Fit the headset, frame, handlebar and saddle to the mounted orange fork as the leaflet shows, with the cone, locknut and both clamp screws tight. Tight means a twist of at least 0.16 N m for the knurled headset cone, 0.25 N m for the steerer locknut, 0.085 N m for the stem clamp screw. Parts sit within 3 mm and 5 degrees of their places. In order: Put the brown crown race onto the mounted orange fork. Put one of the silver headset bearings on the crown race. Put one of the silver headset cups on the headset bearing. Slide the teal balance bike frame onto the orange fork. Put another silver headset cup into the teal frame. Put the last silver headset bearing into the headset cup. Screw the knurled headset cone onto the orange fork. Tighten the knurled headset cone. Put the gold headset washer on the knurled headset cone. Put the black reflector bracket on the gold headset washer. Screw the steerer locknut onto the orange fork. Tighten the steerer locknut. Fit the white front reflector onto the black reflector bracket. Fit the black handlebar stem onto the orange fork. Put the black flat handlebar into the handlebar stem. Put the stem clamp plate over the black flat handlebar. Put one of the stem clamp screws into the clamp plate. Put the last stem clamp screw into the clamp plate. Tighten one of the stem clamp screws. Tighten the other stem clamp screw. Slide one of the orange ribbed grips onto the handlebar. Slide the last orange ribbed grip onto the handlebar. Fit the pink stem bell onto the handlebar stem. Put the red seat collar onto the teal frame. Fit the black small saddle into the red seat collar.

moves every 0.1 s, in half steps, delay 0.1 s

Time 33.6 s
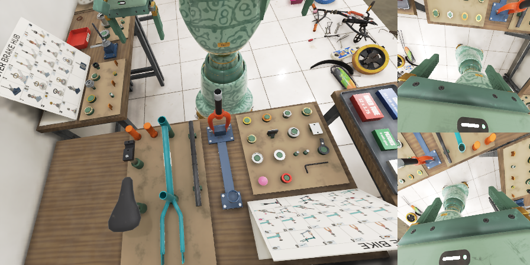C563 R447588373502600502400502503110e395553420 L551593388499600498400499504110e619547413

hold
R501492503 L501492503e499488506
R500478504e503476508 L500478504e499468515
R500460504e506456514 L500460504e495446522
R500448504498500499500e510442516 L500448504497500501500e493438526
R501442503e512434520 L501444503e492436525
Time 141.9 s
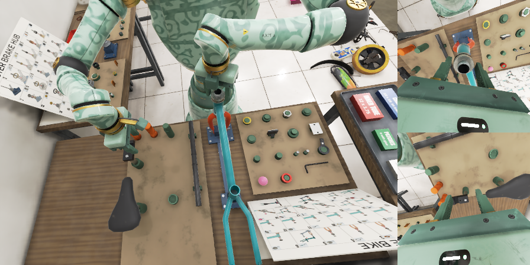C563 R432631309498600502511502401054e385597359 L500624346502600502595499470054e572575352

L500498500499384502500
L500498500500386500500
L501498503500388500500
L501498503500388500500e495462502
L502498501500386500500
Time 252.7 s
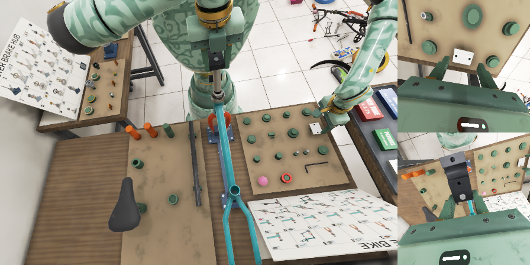C563 R500590341498600498599502511040e430553338 L601682341497600501489499599066e622586398

R498518504
R498522504
R499518502
hold
R500504500
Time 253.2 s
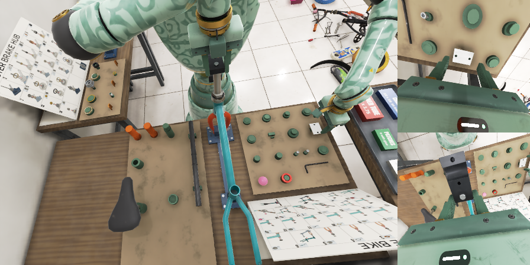C563 R500595342498600498599502511040e430556338 L601682341497600501489499599066e622586398

hold
hold
R499522502
R499546502
R498552499
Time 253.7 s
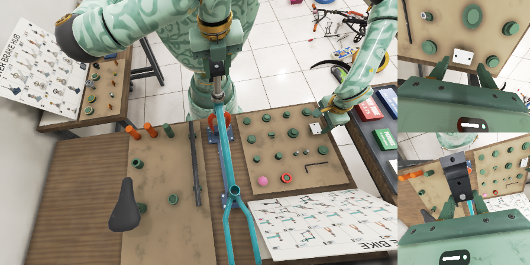C563 R500598342498600498599502511040e430558337 L601682341497600501489499599066e622586398

R498544499
R499534502
R499526502
R499514502
hold
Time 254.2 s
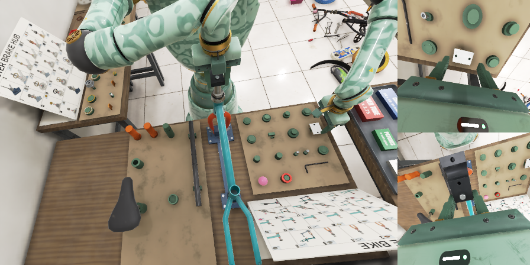C563 R500607341498600498599502511040e430566337 L601682341497600501489499599066e622586398

hold
hold
R500504500
R499496502
R499494502
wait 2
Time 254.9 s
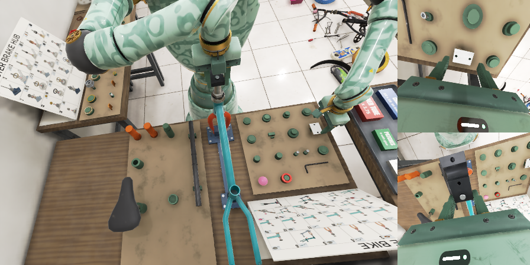C563 R500607341498600498599502511040e429566337 L601682341497600501489499599066e622586398

R499496502500500500516
hold
hold
hold
hold
hold
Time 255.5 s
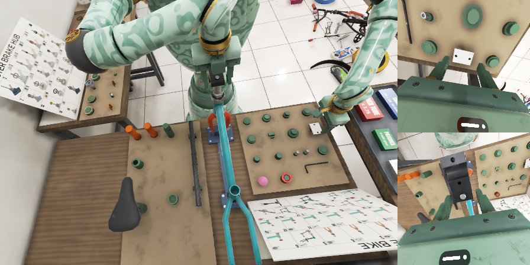C563 R500606342498600498599502511056e429565337 L601682341497600501489499599066e622586398

R500472500e502484501
R496446495e501464503
R483446473
R463464449
R452490432
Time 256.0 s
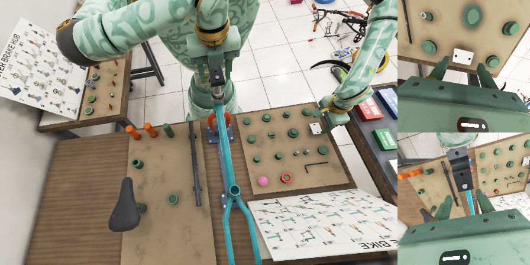C563 R497597338498600498599502511056e428560337 L602682341497600501489499599066e622586398

R451514429500500500486
R454534436
R460548443
R464566452
R467582456e481578506
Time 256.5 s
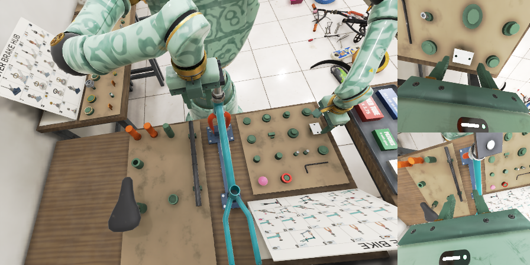C563 R486604321499600499599502511042e419567338 L601682341497600501489499599066e622586398

R470592462e486586511
R475598467e490588515
R479602471
R481604472497500501500
R482602475
